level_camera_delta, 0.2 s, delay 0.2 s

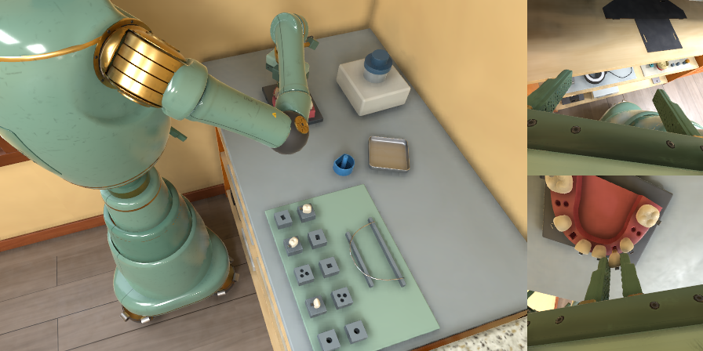R 58 811 824, 0 100 0, 77 0 -64, 15. L -253 983 859, 73 65 -19, -16 -11 -98, 110. Base. Camera 1787, 0 83 56, 100 1 0

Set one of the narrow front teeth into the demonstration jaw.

R500505501500500500485 L500500500 B500500500
